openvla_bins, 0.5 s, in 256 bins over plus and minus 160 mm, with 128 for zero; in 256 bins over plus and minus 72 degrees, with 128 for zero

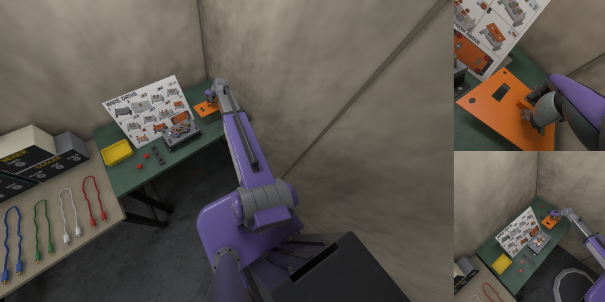R -110 -316 1011, 0 50 87, -60 -70 40, 7, tips 15 37 122, 23 60 122, 6 59 123, -8 28 65, -17 31 57. Base. Camera 826, 0 -50 -86

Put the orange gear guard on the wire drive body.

94 180 62 128 128 127 0 128 128 128 128 128 128 128 128 128 127 129 127 128 128 128 128 128 128
